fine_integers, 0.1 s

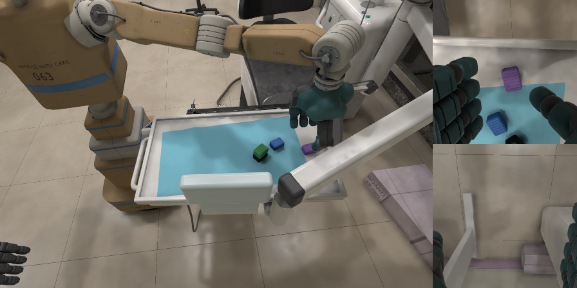R 661 -241 723, 0 0 -100, 0 100 0, 156, tips 0 -96 181, 43 93 184, 14 93 184, -14 93 184, -43 93 184. L 445 804 915, 1 6 -100, 100 -7 0, 63, tips 0 46 181, 43 -43 184, 14 -43 184, -14 -43 184, -43 -43 184. Camera 829 544 1450, -59 -3 -81, 9 99 -10
66107,-24133,72254,16,-31400,52,15640,0,-9583,18063,4273,9287,18367,1425,9287,18367,-1424,9287,18367,-4273,9287,18367,44501,80449,91540,-22672,-21202,-716,6326,0,4587,18053,4273,-4319,18351,1424,-4319,18351,-1425,-4319,18351,-4273,-4319,18351

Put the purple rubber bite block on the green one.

66139,-24112,72351,9,-31389,52,15640,0,-9581,18064,4273,9284,18368,1424,9284,18368,-1424,9284,18368,-4274,9284,18368,44483,80439,91700,-22682,-21208,-707,6363,0,4602,18060,4273,-4347,18352,1424,-4347,18352,-1424,-4347,18352,-4273,-4347,18352
